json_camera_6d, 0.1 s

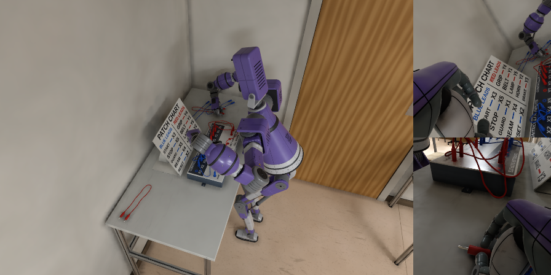R 114 -174 2262, 46 73 51, -31 67 -68, 0, tips 18 34 106, 19 56 108, 7 44 65, -10 41 57. L -51 34 1456, -7 51 86, 30 83 -47, 10, tips 17 -29 106, 18 -65 107, 6 -43 74, -10 -40 66. Base. Camera 1466, -1 -71 -70
{"right": {"position": [0.114, -0.174, 2.262], "rotation": [0.833, -0.152, -0.532, -0.309, 0.669, -0.676], "gripper": 0.000, "thumb": [0.018, 0.034, 0.106], "index": [0.019, 0.056, 0.108], "middle": [0.007, 0.044, 0.065], "ring": [-0.010, 0.041, 0.057]}, "left": {"position": [-0.051, 0.034, 1.456], "rotation": [0.951, -0.221, 0.215, 0.299, 0.831, -0.469], "gripper": 0.010, "thumb": [0.017, -0.029, 0.106], "index": [0.018, -0.065, 0.107], "middle": [0.006, -0.043, 0.074], "ring": [-0.010, -0.040, 0.066]}, "base": [0.000, 0.000, 0.000]}

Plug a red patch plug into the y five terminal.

{"right": {"position": [0.113, -0.187, 2.249], "rotation": [0.833, -0.151, -0.531, -0.309, 0.669, -0.676], "gripper": 0.000, "thumb": [0.018, 0.037, 0.105], "index": [0.020, 0.051, 0.105], "middle": [0.007, 0.044, 0.064], "ring": [-0.010, 0.041, 0.058]}, "left": {"position": [-0.051, 0.034, 1.456], "rotation": [0.951, -0.221, 0.215, 0.299, 0.831, -0.469], "gripper": 0.011, "thumb": [0.017, -0.029, 0.107], "index": [0.017, -0.065, 0.107], "middle": [0.006, -0.043, 0.074], "ring": [-0.010, -0.040, 0.066]}, "base": [0.000, 0.000, 0.000]}
